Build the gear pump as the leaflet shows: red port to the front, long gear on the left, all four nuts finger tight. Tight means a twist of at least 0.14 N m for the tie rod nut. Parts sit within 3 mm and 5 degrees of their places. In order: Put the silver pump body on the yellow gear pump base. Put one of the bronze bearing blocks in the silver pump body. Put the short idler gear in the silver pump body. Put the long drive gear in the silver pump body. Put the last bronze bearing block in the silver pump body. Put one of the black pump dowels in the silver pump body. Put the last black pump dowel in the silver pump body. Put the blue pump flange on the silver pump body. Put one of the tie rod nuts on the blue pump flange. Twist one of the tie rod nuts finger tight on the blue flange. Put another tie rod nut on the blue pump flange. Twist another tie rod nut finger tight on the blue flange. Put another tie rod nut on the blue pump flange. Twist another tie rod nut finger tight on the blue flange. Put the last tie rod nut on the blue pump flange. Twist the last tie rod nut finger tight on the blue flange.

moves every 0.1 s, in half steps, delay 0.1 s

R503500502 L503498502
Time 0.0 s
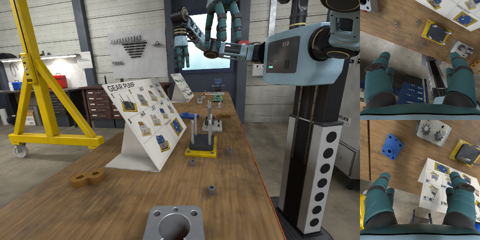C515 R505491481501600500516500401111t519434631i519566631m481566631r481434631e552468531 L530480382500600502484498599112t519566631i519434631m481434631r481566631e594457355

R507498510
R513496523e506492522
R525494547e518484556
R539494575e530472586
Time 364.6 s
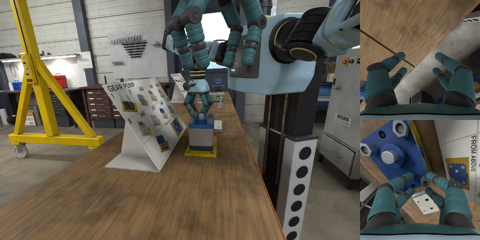C515 R519539421499600500419499559025t518481631i519523631m481519631r481481631e494462491 L514496313503600501588497547057t518537631i519464631m481463631r481537631e581472297

R466498547i500491499e515502559
R442498494
R456498449i500499500
R502500431
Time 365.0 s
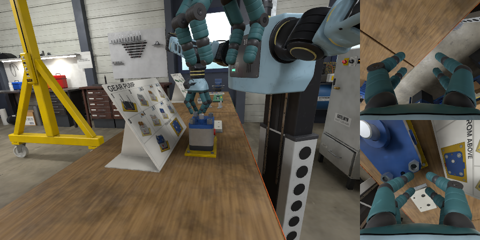C515 R517539430499600499419500559021t519481631i519519631m481519631r481481631e496462500 L515494315502600500588498547057t518537631i519464631m481463631r481537631e581472297

R535498454t501506499
R561500509
R542496554
R502496577i500496499
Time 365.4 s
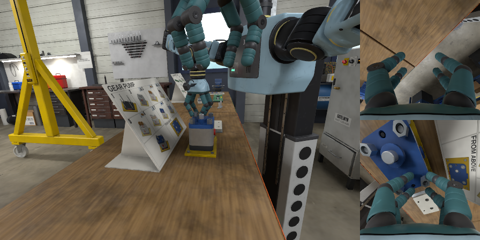C515 R519539421499600500419499559025t519481631i519523632m481519631r481481631e494461491 L514496313503600501588497547057t518537631i519464631m481463631r481537631e581472297

R464496548i500491498
R438498493i500496499e502504511
R456500449
R501500430i500500499
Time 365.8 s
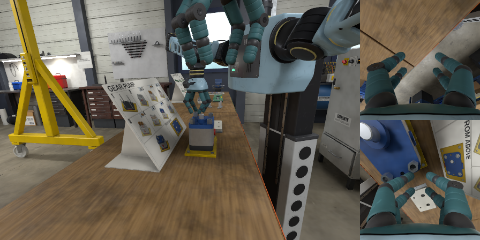C515 R516538430499600499419500559022t518481631i519519631m481519631r481481631e496462500 L515494315502600500588498547057t518537631i519464631m481463631r481537631e581472297

R534498448t501507499i500501500
R560500503t501505499
R545498550t500501500
R503500575i500498500
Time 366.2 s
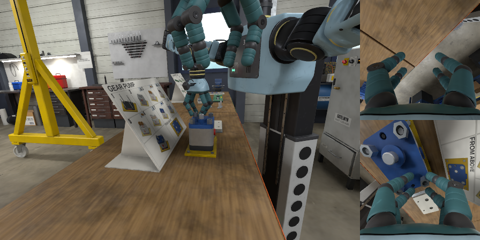C515 R518538421499600500419499558023t518481631i519521631m481519631r481481631e494461491 L514496313503600501588497547057t518537631i519464631m481463631r481537631e581472297

R466500552i500491498
R441500498i500495499e502504514
R460502454i500498500
R505502431
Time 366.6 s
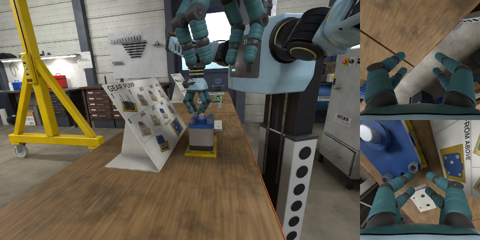C515 R516538430499600499419500559022t518481631i519519631m481519631r481481631e496462500 L515494315502600500588498547057t518537631i519464631m481463631r481537631e581472297

R536502449
R560504500t502505499
R544500548t501501500
R503498572i500498499
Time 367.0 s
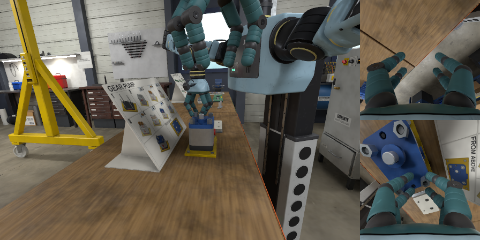C515 R518539421499600500419499558024t518481631i519521632m481519631r481481631e494461490 L514496313503600501588497547057t518537631i519464631m481463631r481537631e581472297

R466498547i500491498
R440498492
R456498462e493498470
R495496466
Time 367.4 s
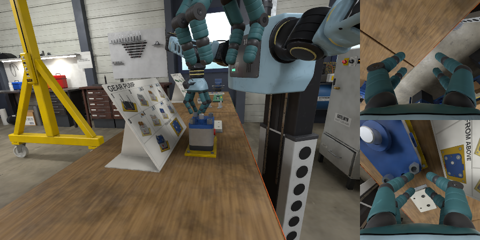C515 R516539429499600499419500559023t519480632i519519631m481519631r481481631e495462499 L515494315502600500588498547057t518537631i519464631m481463631r481537631e581472297

R520498487t501508498i500501500
R526498505t500507498i500501500
Rt500502499
R511498508
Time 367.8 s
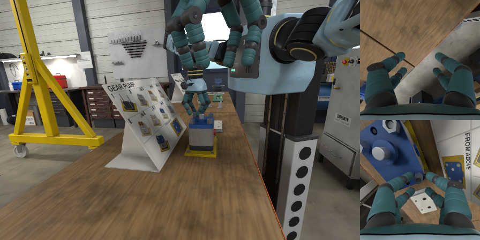C515 R516538424499600500419500559021t519481631i519519631m481519631r481481631e495461495 L514496313503600501588497547057t518537631i519464631m481463631r481537631e581472297

Rt500499500
Ri500499500
hold
hold
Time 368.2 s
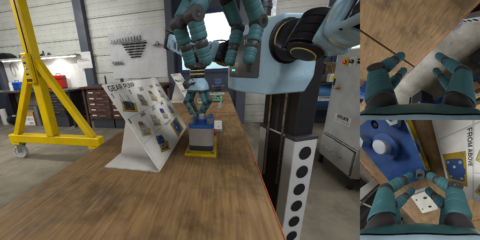C515 R518538425499600499419500559021t519482631i519520631m481519631r481481631e495461495 L515495314502600501588498547057t518537631i519464631m481463631r481537631e581472297

hold
hold
hold
hold
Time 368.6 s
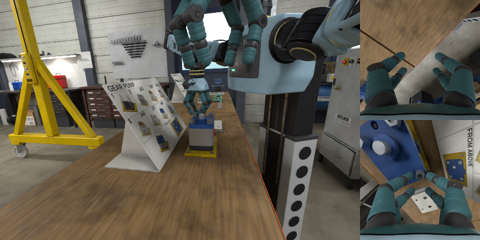C515 R517538425499600499419500559021t519481631i519519631m481519631r481481631e495461495 L515495314502600501588498547057t518537631i519464631m481463631r481537631e581472297

R495502494
R492502484
R500502470
R517500468
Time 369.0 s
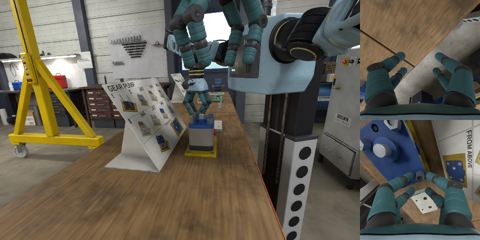C515 R517538424499600499419500559021t519481631i519519631m481519631r481481631e494461494 L515495314502600501588498547057t518537631i519464631m481463631r481537631e581472297

R534500498
R542500537
R513500565
R481502571
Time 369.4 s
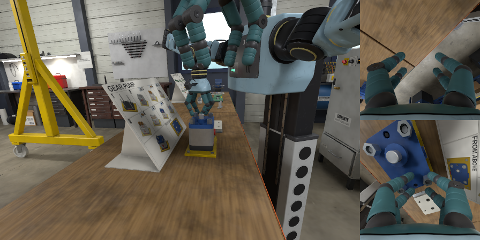C515 R519538421498600499419499559028t519481631i519526633m481519631r481481631e494461490 L514495313503600501588497547057t518537631i519464631m481463631r481537631e581472297

R451500525i500490497
R445502473i500497499
R480502440e486496436
R519500436
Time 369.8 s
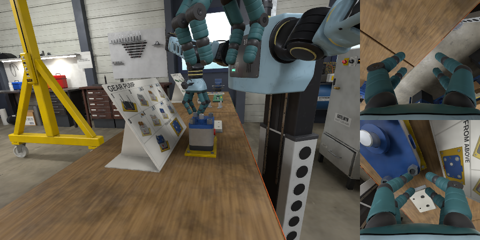C515 R516539428500600499419500558025t517477632i519518631m481519631r481481631e495462498 L515494315502600500588498547057t518537631i519464631m481463631r481537631e581472297

R551502483t501507499
R556498538t500502500
R519496570
R482496569t500499500
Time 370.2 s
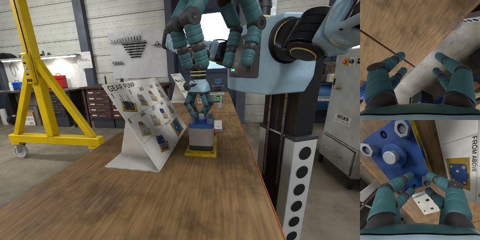C515 R519539421499600499419499559025t519482631i519523632m481519631r481481631e494461491 L514496313503600501588497547057t518537631i519464631m481463631r481537631e581472296

R450498520i500494499
R445502470i500498500
R480504440
R515502434t501505499e486492429
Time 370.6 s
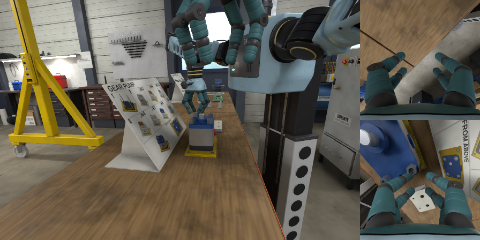C515 R516539429500600499419500558026t517477632i519519631m481519631r481481631e495462499 L515494315502600500588498547057t518537631i519464631m481463631r481537631e581472297

R547502478t501509498e496488459
R555500530t500503500e505488506
R523498565e514496558
R485500569t500499500i500497499
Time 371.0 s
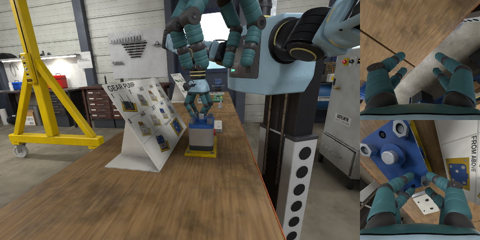C515 R518539422499600499419499559024t518482631i519522632m481519631r481481631e494461491 L514496313503600501588497547057t518537631i519464631m481463631r481537631e581472297

R453500522i500494498
R447502470i500498499
R482500438
R517498432t501504500
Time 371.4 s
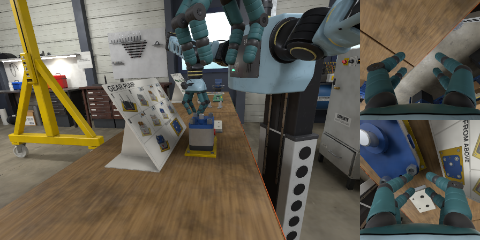C515 R516539429500600499419500558025t517477631i519519631m481519631r481481631e495462499 L515494315502600500588498547057t518537631i519464631m481463631r481537631e581472297

R550500478t502508499
R559500532t501503500
R525498569t501501500
R486498575e519502577
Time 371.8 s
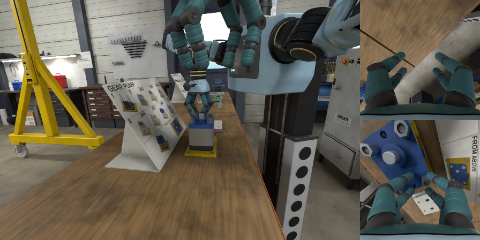C515 R519539421499600499419499559025t519482631i519523632m481519631r481481631e494461491 L514496313503600501588497547057t518537631i519464631m481463631r481537631e581472297

R451498525t500499500i500493499e509502537
R443498469i500498500
R479502436
R518500431t501503499
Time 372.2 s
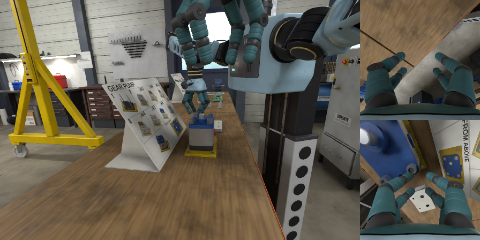C515 R516539429500600499419500558024t517478632i519519631m481519631r481481631e496461499 L515494315502600500588498547057t518537631i519464631m481463631r481537631e581472297

R550502478t501509498
R559500532t500503499
R526498568t500501500
R487498570
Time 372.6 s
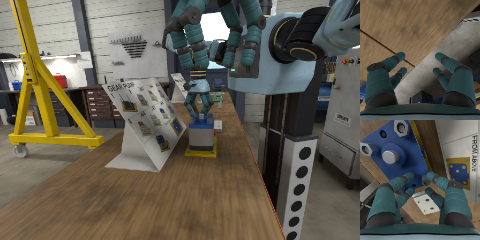C515 R519539421499600499419499559025t518482631i519524632m481519631r481481631e494461491 L514496313503600501588497547057t518537631i519464631m481463631r481537631e581472296

R451500521i500493498
R443502466i500497499
R478504433i500499500e484496435
R516500429
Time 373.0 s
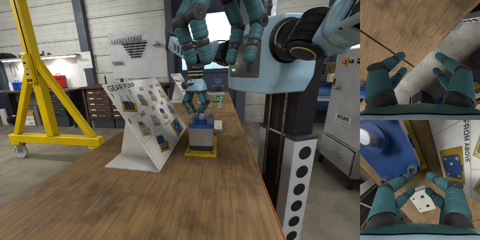C515 R516539429500600499419500558024t517478632i519519631m481519631r481481631e495462499 L515494315502600500588498547057t518537631i519464631m481463631r481537631e581472297

R551500479t502508498
R564498531t501502500
R539498558
R512500557t500499500
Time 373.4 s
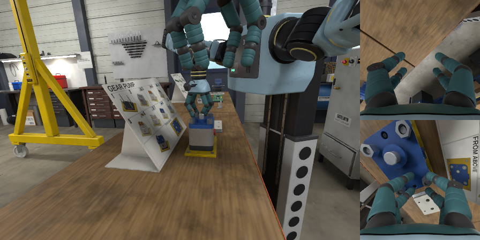C515 R519539420498600499419499558024t519482631i519522632m481519631r481481631e494460490 L514496313503600501588497547057t518537631i519464631m481463631r481537631e581472296

R489500527i500489497
R476502495i500494498
R477504480i500498499
hold
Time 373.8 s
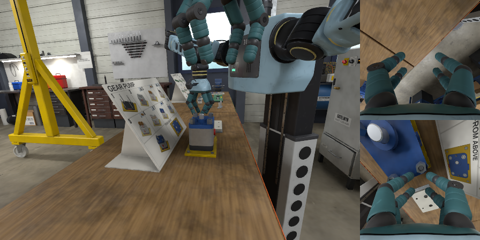C515 R520539427499600499419500559021t519481631i519519631m481519631r481481631e495461496 L515494315502600500588498547057t518537631i519464631m481463631r481537631e581472297

R495500496
hold
hold
hold
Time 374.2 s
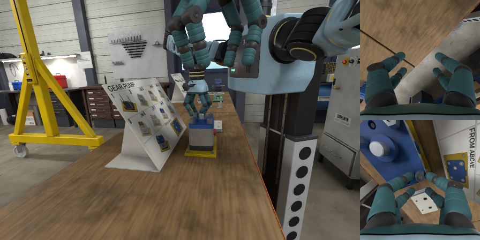C515 R517540425499600499419500559021t519481631i519518631m481519631r481481631e495461495 L514495314502600501588497547057t518537631i519464631m481463631r481537631e581472297

hold
hold
hold
R499502502500492500500t500504500i500496500m500495500r500505500
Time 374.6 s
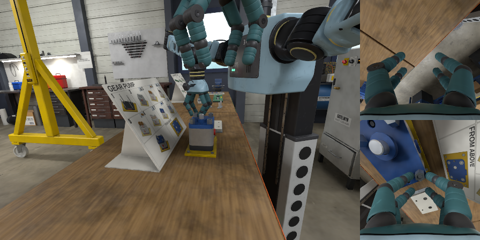C515 R517540425499600499419500559021t519481631i519518631m481519631r481481631e495461495 L514495314502600501588498547057t518537631i519464631m481463631r481537631e581472297

R499502502500484500500
R497504500t500504500m500495500r500505500
R499502502t500504500i500496500m500495500r500505500
Rt500504500i500501500m500495500r500505500
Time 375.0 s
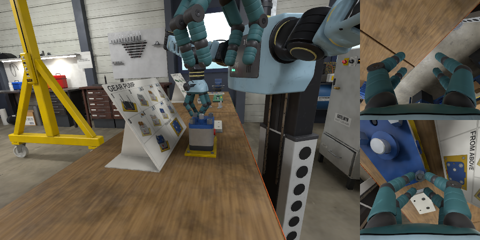C515 R517540425499600499416500554015t519484631i519516631m481515631r481485631e494462495 L515495314502600501588498547057t518537631i519464631m481463631r481537631e581472297

Rt500499500m500495500r500505500
Rm500495500r500505500
Rm500495500r500505500
Rm500495500r500505500
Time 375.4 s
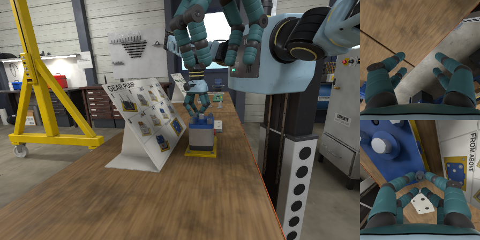C515 R517540425499600499415500553016t519485631i519517631m481510631r481491631e494462495 L515495314502600501588498547057t518537631i519464631m481463631r481537631e581472297

Rt500504499i500493498m500494497r500506497
Rt500513495i500479491m500481489r500518489
Rt500521490i500468482m500471479r500529479
R502502501500510500500t500522488i500468480m500469477r500530477
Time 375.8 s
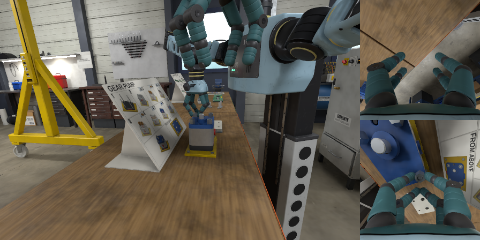C515 R517540425499600499415500553013t519485630i519514630m481506631r481494630e494462495 L515495314502600501588498547057t518537631i519464631m481463631r481537631e581472297

R504502501500520500500t500522489i500468481
R506500499500528500500m500470478r500530479
R506500499500530500500
R506500499500532500500
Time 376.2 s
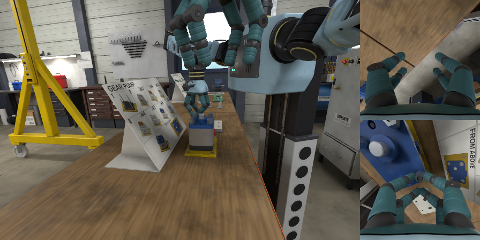C515 R517540424499600499420500560010t518487629i519513630m481505630r481495629e494462494 L515495314502600501588498547057t518537631i519464631m481463631r481537631e581472297

R506500499500532500500e500492493
R506500499500532500500
R506500499500532500500
R504500501500524500500
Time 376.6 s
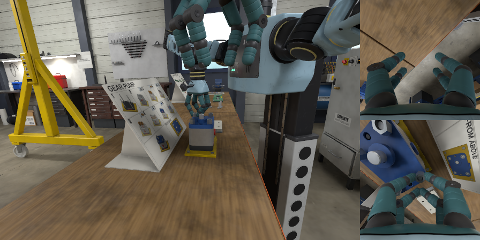C515 R518540424499600500432500573011t517487629i519514630m481505630r481495630e494461493 L514495314502600501588498547057t518537631i519464631m481463631r481537631e581472297

hold
Ri499467479
hold
hold
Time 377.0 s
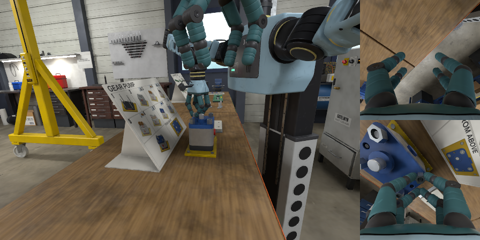C515 R517540423499600500439499580010t519488629i519514630m481505630r481495630e494460492 L514495314502600501588497547057t518537631i519464631m481463631r481537631e581472297

Rt500515493i499474486m500476485r500523485
R507498508t500505498i500491496m500491496r500508496
Rt500499500i500501500m500501500r500499500
Rt500497500i500503500m500503500r500497500
R505490506t500495500i500505500m500505500r500496500
R504478505t499489500i500511500m500515500r500485500
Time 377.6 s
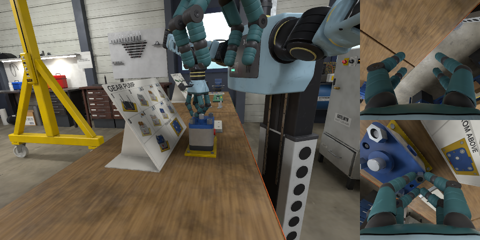C515 R518540423499600500440499580014t520485630i519516631m481507630r481493630e494460492 L514495314502600501588498547057t518537631i519464631m481463631r481537631e581472297

R500458503t499488501i500511500m500515501r500485501
R498444499t499492501i500505500
R500446500t500500501
R503458500i500498500m500503500
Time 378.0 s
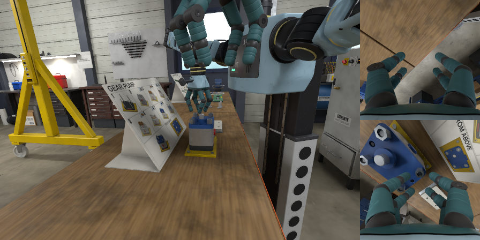C515 R518534424499600500440500580036t519473631i519526631m481520631r481480631e495458494 L515495314502600501588498547057t518537631i519464631m481463631r481537631e581472297

R503476502
Rr500499500
hold
hold
